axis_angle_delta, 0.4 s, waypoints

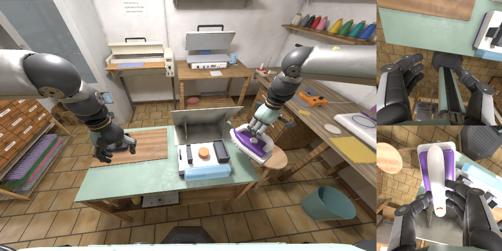R 516 -321 278, 0 0 -100, -59 81 0, 22, tips 0 -21 145, 23 18 146, 0 18 146, -23 18 146. L 396 248 300, 0 0 -100, 18 -98 0, 64, tips 0 42 145, 23 -40 146, 0 -40 147, -23 -40 147. Base. Camera 137 -2 706, 70 -1 -71, -1 -100 0

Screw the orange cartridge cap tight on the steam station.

right position: 0.5 9.4 0.4; rotation: -0.01 0.00 1.00 26.4; gripper: 0.7; thumb: 0.0 3.1 -1.5; index: 0.0 -1.8 -0.7; middle: 0.0 -1.7 -0.6; ring: 0.0 -1.7 -0.6
left position: 0.0 0.1 0.0; rotation: -0.95 -0.28 0.12 0.1; gripper: 6.4; thumb: 0.0 0.0 0.0; index: 0.0 0.0 0.0; middle: 0.0 0.0 0.0; ring: 0.0 0.0 0.0
base: 0.0 0.0 0.0
